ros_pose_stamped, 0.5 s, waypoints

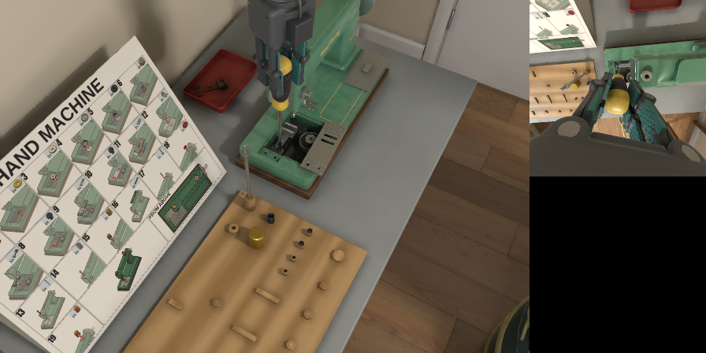R 889 13 236, 0 0 -100, -57 -82 0, 28. Base. Camera 727 605 840, 17 -54 -82, -96 -29 -1
pose: {position: {x: 0.8893, y: 0.0134, z: 0.2358}, orientation: {x: -0.954, y: 0.299, z: 0.002, w: 0.001}}
gripper: {position: 0.0279}
base: {forward: 0.0000, left: 0.0000, turn_left: 0.000}

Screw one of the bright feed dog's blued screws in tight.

pose: {position: {x: 0.8886, y: 0.0133, z: 0.2373}, orientation: {x: -0.971, y: -0.239, z: 0.000, w: 0.004}}
gripper: {position: 0.0000}
